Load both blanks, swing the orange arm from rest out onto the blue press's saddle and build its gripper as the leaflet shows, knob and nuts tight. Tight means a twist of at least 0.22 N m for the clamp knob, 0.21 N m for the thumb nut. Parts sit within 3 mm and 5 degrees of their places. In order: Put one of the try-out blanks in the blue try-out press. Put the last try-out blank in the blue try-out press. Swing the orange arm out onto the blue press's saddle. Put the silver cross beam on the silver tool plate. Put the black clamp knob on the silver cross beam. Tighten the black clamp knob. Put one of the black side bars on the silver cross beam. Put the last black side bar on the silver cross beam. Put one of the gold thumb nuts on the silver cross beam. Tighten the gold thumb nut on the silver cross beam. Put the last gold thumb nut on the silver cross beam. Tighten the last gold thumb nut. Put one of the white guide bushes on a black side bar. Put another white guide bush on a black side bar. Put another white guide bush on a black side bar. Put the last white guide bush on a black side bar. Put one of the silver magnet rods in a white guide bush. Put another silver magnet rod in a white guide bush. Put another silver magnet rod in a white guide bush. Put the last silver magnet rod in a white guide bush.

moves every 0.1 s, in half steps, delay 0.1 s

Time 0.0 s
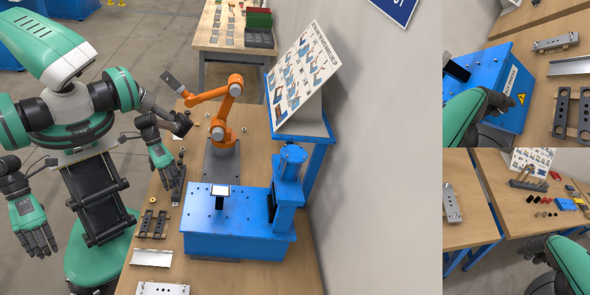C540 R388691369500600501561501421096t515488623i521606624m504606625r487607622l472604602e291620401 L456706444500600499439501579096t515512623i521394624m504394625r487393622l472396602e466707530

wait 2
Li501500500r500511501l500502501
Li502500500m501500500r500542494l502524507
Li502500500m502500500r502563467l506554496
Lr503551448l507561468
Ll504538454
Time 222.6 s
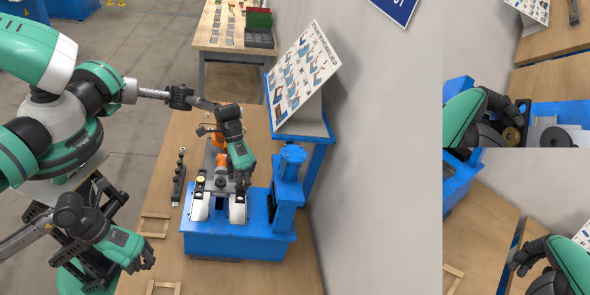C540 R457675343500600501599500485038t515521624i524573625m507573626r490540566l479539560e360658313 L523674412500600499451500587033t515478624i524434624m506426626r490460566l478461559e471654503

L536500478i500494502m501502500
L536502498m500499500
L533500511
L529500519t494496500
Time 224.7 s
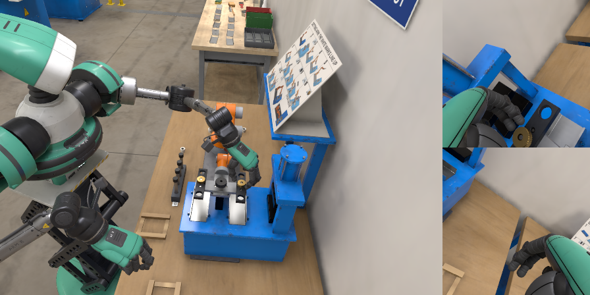C540 R457675343501600501599500485038t515521624i524573625m507573626r490540566l479539560e360658313 L528674413500600499412500547034t515478624i524429626m506429625r490460566l478461559e472652499

L498504501t500496500m500504500
Lt500496500i500506499m500504500
Lt500497500i500500499m500504500
Lt500497500m500504500
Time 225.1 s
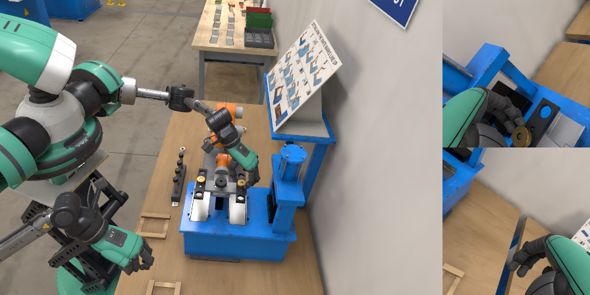C540 R457675343501600501599500485038t515521624i524573625m507573626r490540566l479539560e360658313 L528675413500600500412500547026t515473624i524433626m506433625r490460566l478461559e472653499

Lt500496500m500505500
L498498501500504500500t500496499i500503500m500502499
L498498501500516500500t501483495i499510498m500508496r500500498l501500498
L498500501500530500500t503472489i498516495m499514493r500500497
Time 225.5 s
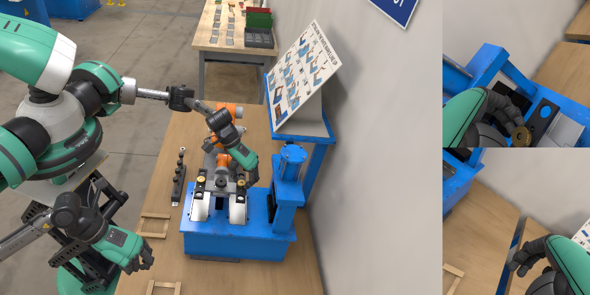C540 R457675343501600501599500485038t515521624i524573625m507573626r490540566l479539560e360658313 L528675413500600501412500548023t515471624i524432625m506435626r490460566l478461559e472653499

L498500501499536498500t503469486i497518494m499516492l501500497
L500498500499534498500t502472489i497517495m499515494r500500497
L500498500500522500500t500479493i498513496m500511496r500500497l501500498
Ll500500498
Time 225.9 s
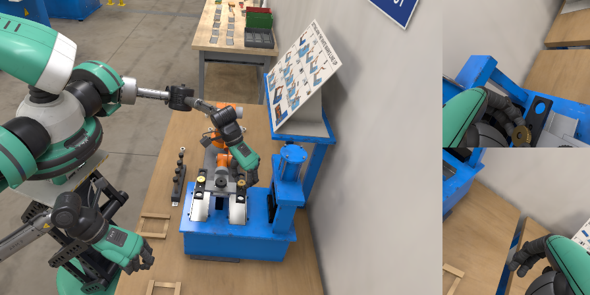C540 R457675343500600501599500485038t515521624i524573625m507573626r490540566l479539560e360658313 L528675413501600501426500567018t518468624i524434625m505437624r490460563l479461556e471653501

Lt498478492i498515496r500500497l500500498
Lt498474489i498516495m501512495l500500498
L498498501500502500500t499469486i498518494m500514494r500499497l500499498
L497498500500514500500l500499498
